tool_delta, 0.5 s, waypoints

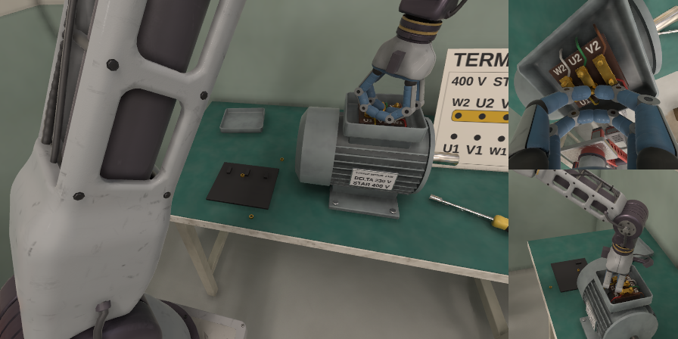R 232 307 471, -14 99 0, 70 10 -70, 4, tips 18 -10 131, 18 10 131, -18 5 128, -18 -5 128. Base. Camera 535, -5 68 73, 100 7 0

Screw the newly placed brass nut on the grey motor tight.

R500497500503502518496t500515489i500477483m500482487r500518487 B500500500
